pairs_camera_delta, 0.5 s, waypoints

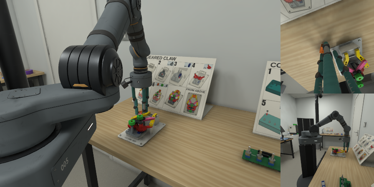R 10 92 840, 4 94 34, 97 5 -24, 40. Base. Camera 399, -4 -94 -34

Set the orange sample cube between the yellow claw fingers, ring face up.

position x=+0 y=+0 z=+0 rotation rx=+0.1 ry=+0.0 rz=+0.0 grip=-22 | base forward=+0 left=+0 turn_left=+0.0
